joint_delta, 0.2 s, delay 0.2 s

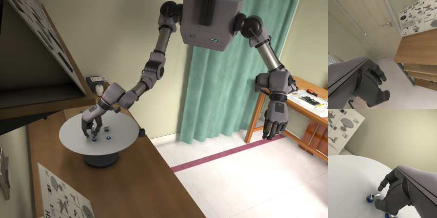R joints 34 -4 53 -33 -55 51, 674 -294 163, 9 -3 -100, 79 -61 9, 10, tips 15 29 124, 22 63 125, 5 44 73, -11 40 65, -27 37 59. L joints -1 43 124 27 -82 33, 461 419 307, 0 0 -100, -98 -20 0, 23, tips 15 -28 124, 22 -66 125, 5 -65 125, -11 -40 66, -27 -38 60. Torso joints 630. Base. Camera 1393 340 857, -80 -32 -50, -42 90 9

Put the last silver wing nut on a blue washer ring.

R405565767650345382497t500503499i500497499m500500501r500501501l500500500 L500500500500500500501t500500500i500500500m500500500r500500500l500500500 B500500500
